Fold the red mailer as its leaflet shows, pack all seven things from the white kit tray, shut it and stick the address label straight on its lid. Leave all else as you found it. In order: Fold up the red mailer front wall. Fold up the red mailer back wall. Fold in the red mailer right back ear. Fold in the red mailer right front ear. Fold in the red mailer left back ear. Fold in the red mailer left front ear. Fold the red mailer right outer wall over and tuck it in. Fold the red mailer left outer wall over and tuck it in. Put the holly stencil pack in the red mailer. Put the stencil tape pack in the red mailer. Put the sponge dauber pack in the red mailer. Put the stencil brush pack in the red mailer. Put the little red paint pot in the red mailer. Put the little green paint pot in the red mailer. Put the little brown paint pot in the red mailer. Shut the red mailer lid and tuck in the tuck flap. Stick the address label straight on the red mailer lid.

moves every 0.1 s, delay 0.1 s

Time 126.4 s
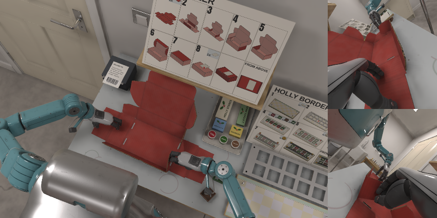C567 R512839337452585523423447536004t515537624i521556625m504556625e571794253 L439848377501600501400501503072t515497625i521409625m504410625e351791349

R516499494500500497500
R517494504497500496500
R518492510495500495500
R517493510495501495500
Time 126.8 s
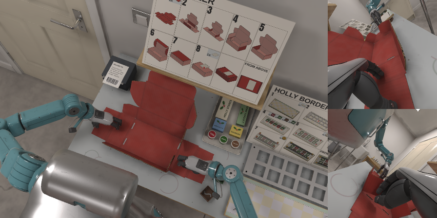C567 R519838334456587523421450536004t515537624i521556625m504556625e573791250 L439848377501600501400501503072t515497624i521409625m504409625e351791349

R511496506497501496500 Lt500499501
Lm500499501
R500500501
hold
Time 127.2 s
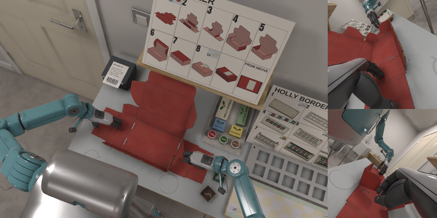C567 R524837336461590520419456539004t515537624i521556625m504556625e575789252 L439848377501600501400501503072t515497624i521409625m504409625e351791349

hold
hold
hold
R499500500
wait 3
R497481506496502494500t500494500i500506500m500506500e508485507
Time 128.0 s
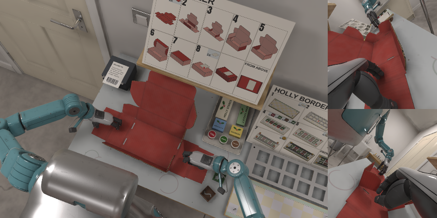C567 R524836336461590520419456539004t515537624i521556625m504556625e575789252 L439848377501600501400501503072t515497625i521409625m504409625e351791349

R492464513493505489500t500489500i500512500m500512500
R486466516492506486500t500484500i500516500m500516500
R478480516493506487500t500482500i500518500m500517500
R466492520494506489500t500482500i500517500m500517500 Lm501499501
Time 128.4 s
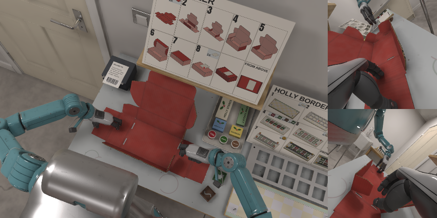C567 R521826340474596514416471546025t515527625i521567625m504567625e578782258 L439848377501600501400501503072t515497625i521409625m504409625e351792349

R455499524494506491500
R453503525494505492500 Lt501500500
R459508522495505492500
R469523516496504493500e480511535
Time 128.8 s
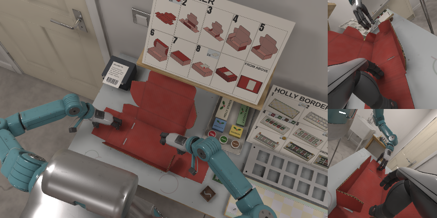C567 R505825349489599507417487554058t515510625i521583625m504584625e573784277 L439848377501600501400500503072t515497625i521409625m504409625e351792349

R478539511497503495500
R487549507497503496500
R492548504
R496534501
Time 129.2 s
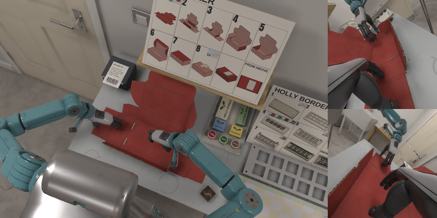C567 R495839354498600501419498559059t515510625i521584625m504584625e565790288 L439848377501600501400500503072t515497624i521409625m504409625e351792349

R499517500
R500508500
R501507500 Lm500500502
R501507500 Lt500500499
